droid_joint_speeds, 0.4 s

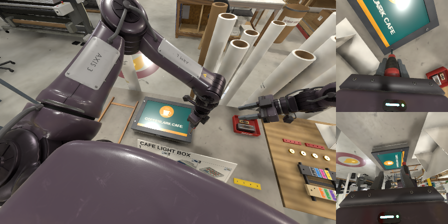R joints 86 58 -92 88 -63 38 32, 517 -186 1175, -6 71 -71, -100 -8 1, 47. L joints 108 6 -123 99 -57 13 66, 425 -3 1084, 0 0 -100, 90 -44 -1, 29. Torso joints 930. Base. Head 23 57. Camera 120 25 1628, 50 21 -84, 39 -92 0

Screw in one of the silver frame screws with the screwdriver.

[0.00, 0.00, 0.00, 0.00, 0.00, 0.00, 0.00, 0.58, 0.02, -0.01, -0.04, 0.01, 0.05, 0.03, -0.24, 1.00, 0.002, 0.000, 0.000, 0.000, 0.00, 0.00]
